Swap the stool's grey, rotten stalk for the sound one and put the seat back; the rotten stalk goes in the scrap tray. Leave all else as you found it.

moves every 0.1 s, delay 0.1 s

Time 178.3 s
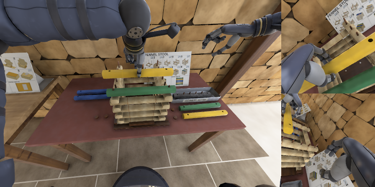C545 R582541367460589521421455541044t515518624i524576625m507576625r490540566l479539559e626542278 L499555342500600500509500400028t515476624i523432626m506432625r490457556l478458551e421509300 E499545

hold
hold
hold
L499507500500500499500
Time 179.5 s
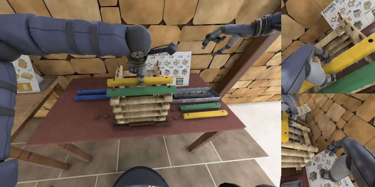C545 R582541367460589521421455541044t515518624i524576625m507576625r490540566l479539559e626542279 L500567341501600500509500400028t515476624i523432626m506432625r490457556l478458551e421513303 E499545

hold
hold
hold
L500503500
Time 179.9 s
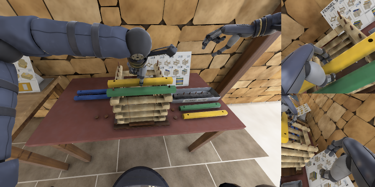C545 R582541367460589521421455541044t515518624i524576625m507576625r490540566l479539559e626542279 L500568341501600500509500400028t515476624i523432626m506432625r490457556l478458551e421514303 E499545

L500506500
L500508500
L500508500t501482496i500509498m500509497
L500505500t500494499i500503499m500503499
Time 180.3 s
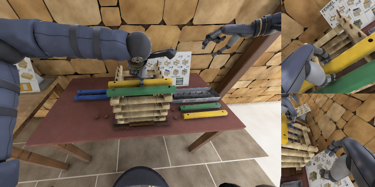C545 R582541367460589521421455541044t515518624i524576625m507576625r490540566l479539559e626542278 L500570342501600500509500400028t515476624i524432626m506432625r490457556l478458551e421515304 E499545

L499502501t500501500i500499500m500499500
Lt500502500i499498500m500498500
Lt500502500i499496500m500496500
Lt500503500i500495500m500496500
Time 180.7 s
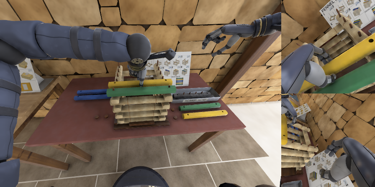C545 R582541367460589521421455541044t515518624i524576625m507576625r490540566l479539559e626542279 L500571342501600500509500400034t515479625i523430626m506430625r490457556l478458551e421515304 E499545

Lt500505500i500494500m500495500r500502504l501502503
Lt500505500i500497500l500501503
Lt500505500r500502507l501502505
L500500499t500505500r500500504l500501503
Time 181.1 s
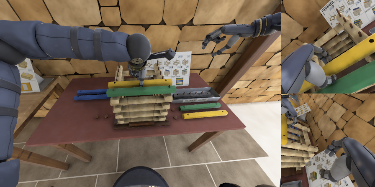C545 R582541367460589521421455541044t515518624i524576625m507576625r490540566l479539559e626542278 L500571342501600500509500400040t515480624i523425626m506425626r490459560l478460554e421515304 E499545

L500494498t500506500r500500504
L499486499l500500502
L494473501i501500500r500500502
L486466505t501500500r500500502e488487488
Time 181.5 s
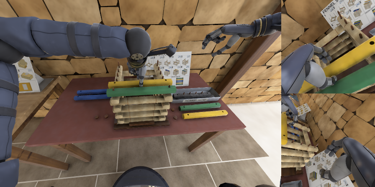C545 R582541367460589521421455541044t515518624i524576625m507576625r490540566l479539559e626542278 L499564342501600500509500400045t515485624i523425626m506425626r490459564l478460557e420513303 E499545

L471474512t500497500r500501501l500500502e477494487
L458488518t500496500r500501501e467504488
L451498521e462511488
L449502521l501500501e463513487
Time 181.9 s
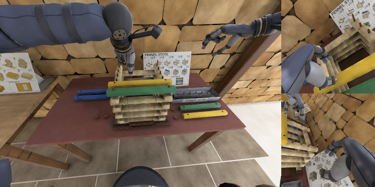C545 R582541367460589521421455541044t515518624i524576625m507576625r490540566l479539559e627542279 L483557349502600500509500400042t515482624i524425626m506425626r490460566l478460559e407514297 E499545

L450502520e467513486
L451500520e470513485
L451500521e473513485
L450500521500500501500e475513486
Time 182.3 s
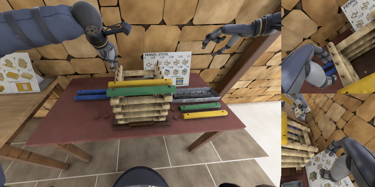C545 R582540367460589521421455541044t515518624i524576625m507576625r490540566l479539559e626542279 L461556358501600500509500400042t515482624i524425626m506425626r490460566l479461560e394519291 E499545

L450501521e478513487
L450501521e481512487
L451503520e483512488
L451504520e486511490
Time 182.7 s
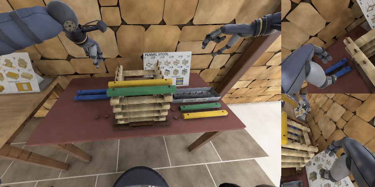C545 R582540367460589521421455541044t515518624i524576625m507576625r490540566l479539559e626542279 L439557367501600500508500400042t515482624i524425626m506425626r490460566l479461560e385525285 E499545

L451508520e488511492
L452514519e489513493
L455523517e490515495
L459530515501500501500e491515496
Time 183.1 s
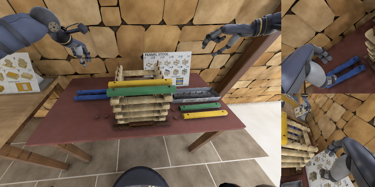C545 R582540367460589521421455541044t515518624i524576625m507576625r490540566l479539559e626542279 L419563375501600500508499400042t515482624i524425626m506425626r490460566l479461560e381530282 E499545

L466539513
L474546510
L482551507
L489553506
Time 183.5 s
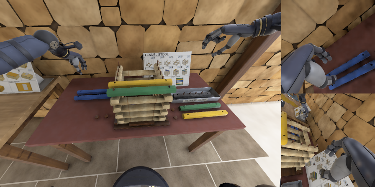C545 R582541367460589521421455541044t515518624i524576625m507576625r490540566l479539559e627542279 L407581380500600500508500400042t515482624i524425626m506425626r490460566l479461560e377539281 E499545

L494554503e498518502
L497554501e499516502
L499554500e500515502
L501554500500500500500
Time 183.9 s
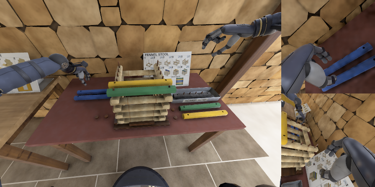C545 R582541367460589521421455541044t515518624i524576625m507576625r490540566l479539559e626542279 L405605381500600500508500400042t515482624i524425626m506425626r490460566l479461560e377546282 E499545

L501551500
L501546500
L500534499
L499521499
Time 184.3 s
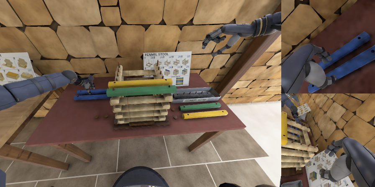C545 R582540367460589521421455541044t515518624i524576625m507576625r490540566l479539559e627542278 L405624380500600500508500400042t515482624i524425626m506425626r490460566l479461560e378553284 E499545

L500510500
hold
hold
hold
L500506500
